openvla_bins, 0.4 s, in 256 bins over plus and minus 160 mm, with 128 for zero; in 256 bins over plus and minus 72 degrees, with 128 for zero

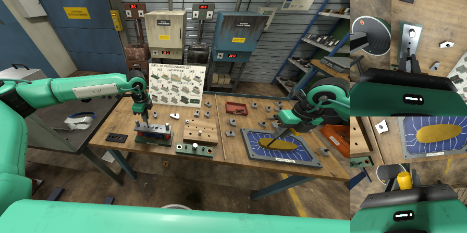R 429 77 481, 0 69 72, 100 5 -4, 19. L -153 9 607, 0 71 71, 14 -70 70, 12. Base. Head 3 46. Camera 617, 0 -70 -72

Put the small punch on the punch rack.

128 128 128 128 128 128 26 161 112 109 128 128 128 0 128 128 128 128 128
